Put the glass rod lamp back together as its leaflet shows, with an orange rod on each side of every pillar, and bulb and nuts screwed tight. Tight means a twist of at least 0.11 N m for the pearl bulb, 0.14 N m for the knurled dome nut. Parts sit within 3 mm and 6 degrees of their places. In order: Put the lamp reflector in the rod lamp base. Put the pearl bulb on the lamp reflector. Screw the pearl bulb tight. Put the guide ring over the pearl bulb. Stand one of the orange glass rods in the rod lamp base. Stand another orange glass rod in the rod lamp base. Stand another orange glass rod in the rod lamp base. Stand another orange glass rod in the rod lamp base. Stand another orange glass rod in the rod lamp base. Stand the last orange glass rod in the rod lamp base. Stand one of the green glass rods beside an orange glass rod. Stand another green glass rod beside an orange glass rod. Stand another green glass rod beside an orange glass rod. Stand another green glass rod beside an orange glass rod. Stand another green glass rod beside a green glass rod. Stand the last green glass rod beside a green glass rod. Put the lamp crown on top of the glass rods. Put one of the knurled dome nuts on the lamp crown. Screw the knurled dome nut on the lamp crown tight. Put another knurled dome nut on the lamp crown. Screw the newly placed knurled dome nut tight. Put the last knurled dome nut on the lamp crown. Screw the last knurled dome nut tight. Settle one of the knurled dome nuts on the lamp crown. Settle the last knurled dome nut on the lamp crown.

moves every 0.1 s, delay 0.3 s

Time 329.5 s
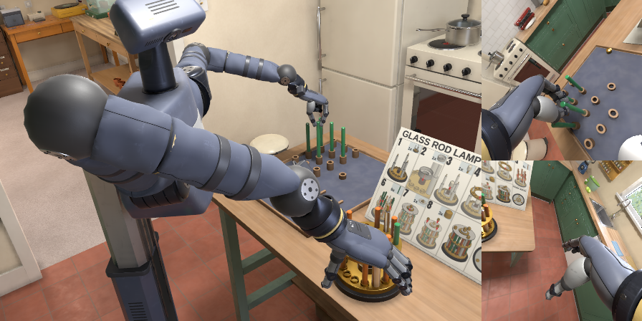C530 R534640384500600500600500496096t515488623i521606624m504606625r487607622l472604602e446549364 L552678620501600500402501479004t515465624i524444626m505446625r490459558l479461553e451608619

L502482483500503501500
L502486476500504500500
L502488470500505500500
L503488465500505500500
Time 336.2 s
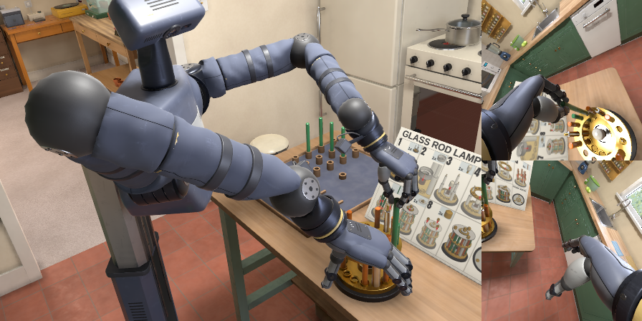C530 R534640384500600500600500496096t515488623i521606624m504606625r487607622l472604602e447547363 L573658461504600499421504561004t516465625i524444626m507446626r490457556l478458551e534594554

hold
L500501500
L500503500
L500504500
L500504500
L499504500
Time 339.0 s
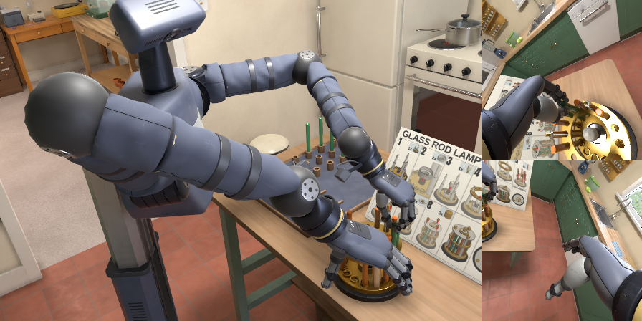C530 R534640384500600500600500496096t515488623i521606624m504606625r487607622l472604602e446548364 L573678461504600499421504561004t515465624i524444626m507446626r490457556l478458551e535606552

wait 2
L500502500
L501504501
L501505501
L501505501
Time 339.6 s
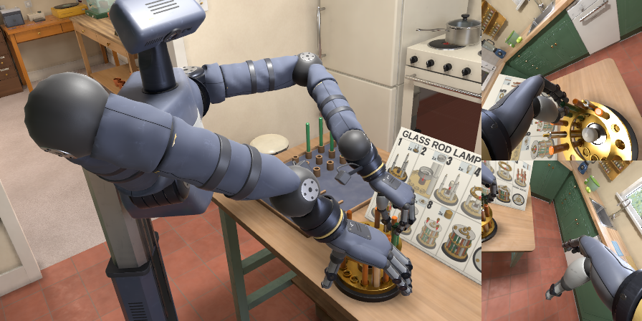C530 R534640384500600500600500496096t515488623i521606624m504606625r487607622l472604602e446548364 L573678461504600499421504561004t515465624i524444626m507446626r490457556l478458551e535607552

L500505500
L500504501
L500502501
hold
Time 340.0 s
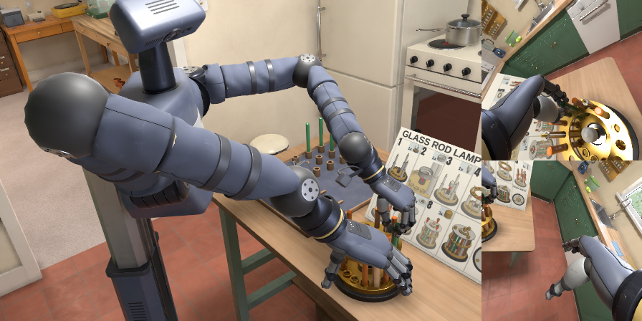C530 R534640384500600500600500496096t515488623i521606624m504606625r487607622l472604602e446548364 L573680461504600499421504561004t515465624i524444626m507446626r490457556l478458551e535608552

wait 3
L500501500t501494498i499504498m500503498
Lt500499500i500500501m500501500
Lt500501500i500498500m500498500
Lt500503500i500497500m500497500
Lt500504500i500496499m500495500
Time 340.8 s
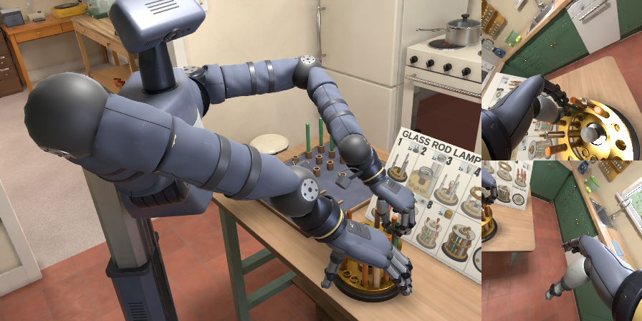C530 R534640384500600500600500496096t515488623i521606624m504606625r487607622l472604602e446548364 L573681461504600499421504561006t515465624i524444626m507446625r490457556l478458551e535608552

Lt500508499i500492499m500489500r500501502l500501501
Lt500509500i500489500m500486500r501503503l501503503
L500499500t500506500i500492500m500490500r500502506l500501504
Lr500501504l501501503
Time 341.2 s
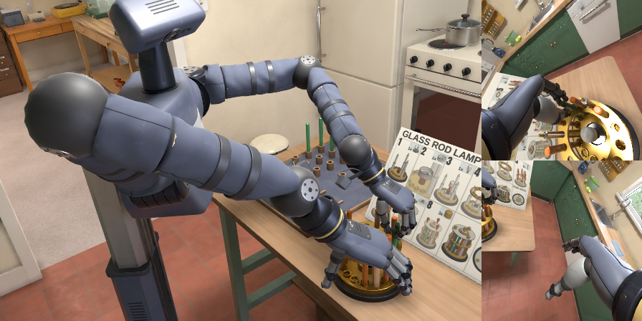C530 R534640384500600500600500496096t515488623i521606624m504606625r487607622l472604602e446548364 L573682461504600499421504561012t515469625i524440625m507442625r490457556l478458551e535608552

Lr500500503l501501506
Lr500499504
hold
Lr500500502
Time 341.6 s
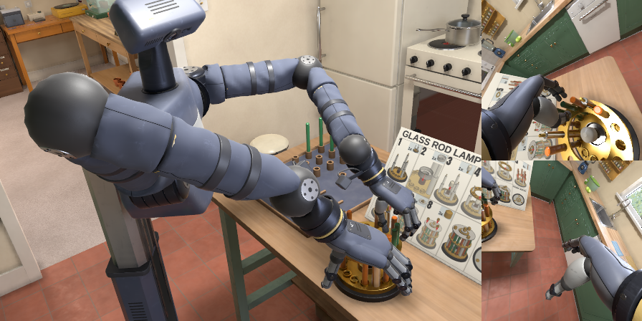C530 R534640384500600500600500496096t515488623i521606624m504606625r487607622l472604602e446548364 L573682461504600499421504561030t515476625i524431625m507431625r490460561l479460555e535608552

Lr500500502
hold
Lr500501501
hold
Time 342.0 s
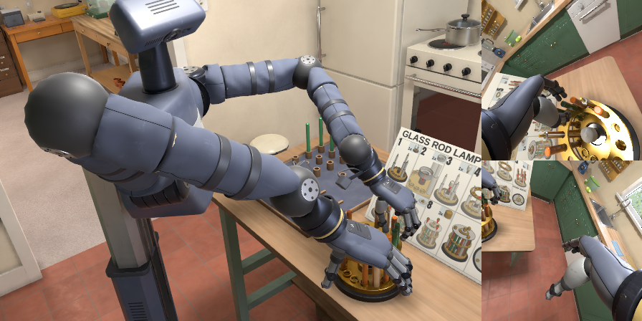C530 R534640384500600500600500496096t515488623i521606624m504606625r487607622l472604602e446548364 L573682461504600499421504561030t515476625i524431625m507431625r490459565l479461559e535608552

L500497500t500501500i500499500m500499500
L501491500
L501485500
L500481500
L499479500
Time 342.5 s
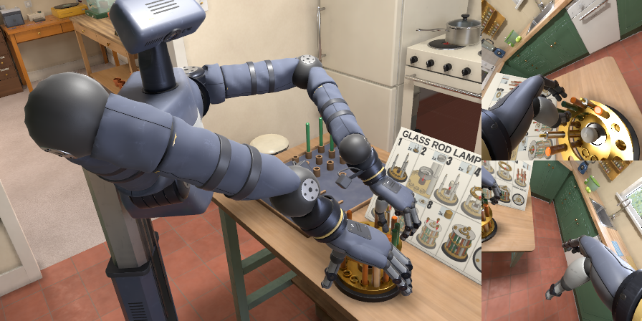C530 R534640384500600500600500496096t515488623i521606624m504606625r487607622l472604602e446548364 L574680461504600499421504561031t515476625i524430625m507430625r490460566l479461559e535607552

L499477500
L499478505500499500500
L498480512499497500500
L497486520500496500500
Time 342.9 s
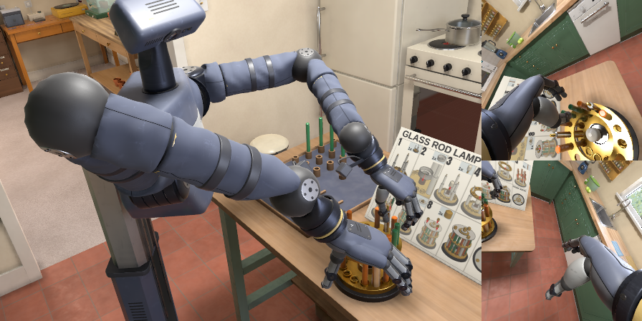C530 R534640384500600500600500496096t515488623i521606624m504606625r487607622l472604602e446548364 L573671461504600499421504561032t515477625i524430625m507430625r490460566l479461559e535602553

L497493527500496500500
L496499533500495501500
L495501538500493501500
L495502541500492501500
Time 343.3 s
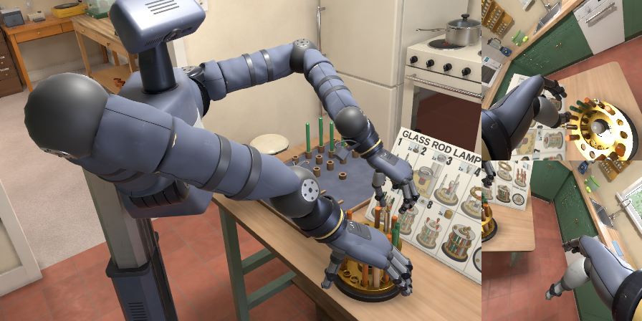C530 R534640384500600500600500496096t515488623i521606624m504606625r487607622l472604602e446548364 L572665469505600499418505557032t515477625i524430625m507430625r490460566l479461559e533598561

L495502543500492500500
L494502545501492500500e482497534
L494503546501492501500
L492504546500492501500
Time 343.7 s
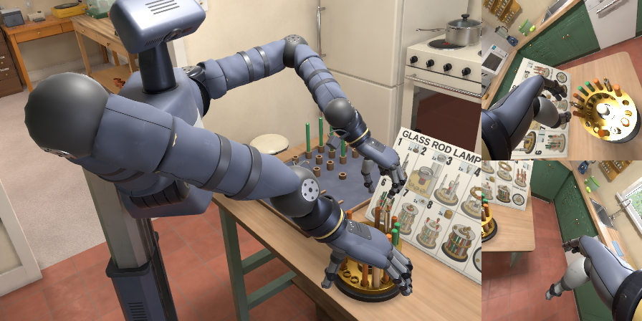C530 R534640384500600500600500496096t515488623i521606624m504606625r487607622l472604602e446548364 L570665484504600499413504549032t515477625i524430625m507430625r490460566l479461559e528598571

L490504547500492501500
L490503547500492501500
L492502547500492501500
L494502547501492500500e468500530
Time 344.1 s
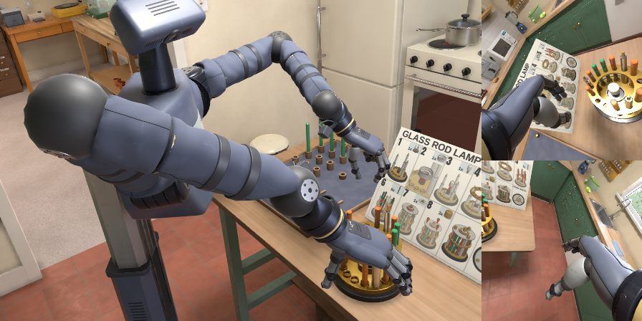C530 R534640384500600500600500496096t515488623i521606624m504606625r487607622l472604602e446548365 L566667504504600499407504538032t515477625i524430625m507430625r490460566l479461559e519599587

L495502547501492500500
L495501547500492501500
L494500547500492501500
L493501546500492501500
